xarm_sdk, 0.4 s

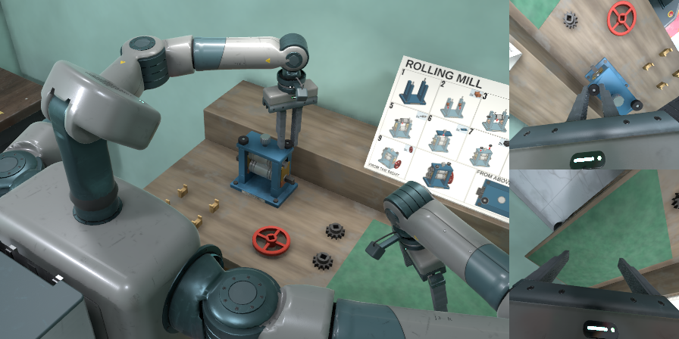R 506 -405 118, 25 -23 -94, 67 74 0, 120. L 714 52 165, 0 0 -100, -82 57 0, 26. Base. Camera -285 -490 1008, 65 42 -64, 55 -84 1
right.set_servo_cartesian([505.8, -405.3, 118.0, 179.9, 19.8, 137.5])
right.set_gripper_position(798)
left.set_servo_cartesian([714.4, 51.8, 165.5, -179.8, -0.1, -124.8])
left.set_gripper_position(173)
base.move(0.0, 0.0, 0.0)

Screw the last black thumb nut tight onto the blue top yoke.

right.set_servo_cartesian([505.9, -405.2, 118.0, 179.9, 19.9, 137.6])
left.set_servo_cartesian([715.8, 52.8, 166.1, -179.9, -0.3, -185.1])
left.set_gripper_position(0)
base.move(-0.2, 0.0, 0.0)
